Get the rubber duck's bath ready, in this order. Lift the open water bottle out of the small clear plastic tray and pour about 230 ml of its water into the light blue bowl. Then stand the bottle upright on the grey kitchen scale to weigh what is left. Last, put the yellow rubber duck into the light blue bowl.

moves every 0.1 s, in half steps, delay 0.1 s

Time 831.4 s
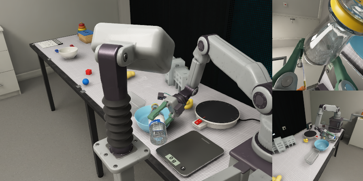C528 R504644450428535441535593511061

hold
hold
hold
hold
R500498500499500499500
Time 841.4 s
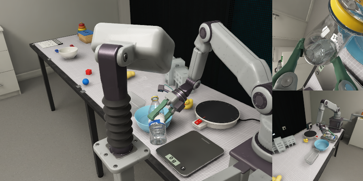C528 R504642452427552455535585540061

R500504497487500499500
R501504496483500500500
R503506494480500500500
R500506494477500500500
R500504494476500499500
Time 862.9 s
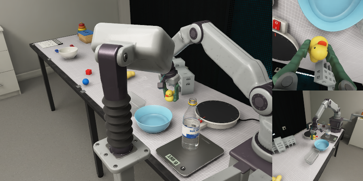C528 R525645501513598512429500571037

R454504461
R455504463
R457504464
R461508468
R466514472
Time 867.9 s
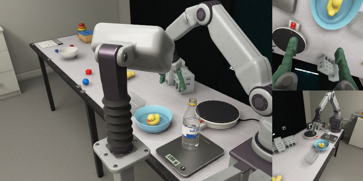C528 R528625496512599512429500570100

hold
hold
hold
hold
hold
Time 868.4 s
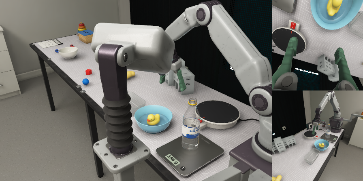C528 R528625496512598512429500570100

hold
hold
hold
hold
hold
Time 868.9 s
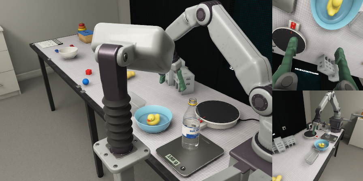C528 R528625496512598512429500570100

hold
hold
hold
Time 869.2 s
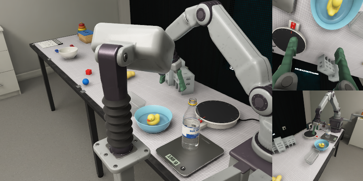C528 R528625496512598512429500570100

hold
hold
hold
hold
hold
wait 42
done
